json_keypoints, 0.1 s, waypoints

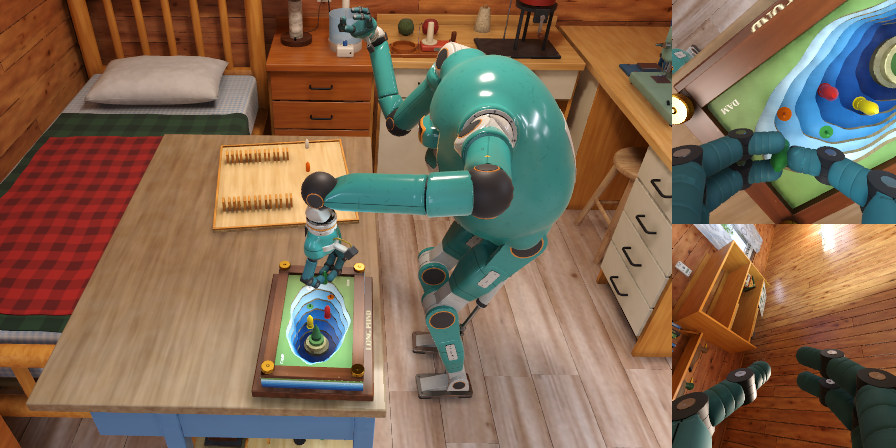R 381 -382 1188, 40 73 56, -88 12 47, 20, tips 0 -20 145, 12 18 147, -12 18 147. L 422 495 924, -2 -1 -100, 62 79 -2, 1, tips 0 10 129, 12 -7 130, -12 -8 131. Base. Camera 375 1360 1765, 2 -78 -62, -100 -3 0
{"right": {"points": [333.0, -469.3, 1121.1, 398.5, -384.2, 1178.3, 363.1, -379.3, 1197.3], "thumb": [0.0, -19.5, 145.0], "index": [11.5, 18.1, 146.6], "middle": [-11.5, 17.9, 146.6]}, "left": {"points": [424.6, 496.1, 1043.6, 428.6, 502.9, 923.4, 415.7, 486.5, 923.8], "thumb": [0.0, 10.1, 128.9], "index": [11.5, -7.5, 130.3], "middle": [-11.5, -8.2, 130.8]}, "base": [0.0, 0.0, 0.000]}

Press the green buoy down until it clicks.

{"right": {"points": [333.2, -469.2, 1121.0, 398.8, -384.1, 1178.2, 363.2, -379.2, 1197.2], "index": [11.5, 18.2, 146.5], "middle": [-11.5, 18.4, 146.5]}, "left": {"points": [419.4, 500.8, 1035.4, 423.1, 507.2, 915.2, 410.8, 491.5, 915.6], "thumb": [0.0, 8.1, 127.7], "index": [11.5, -6.0, 129.5], "middle": [-11.5, -4.4, 128.8]}, "base": [-0.1, 0.2, 0.001]}
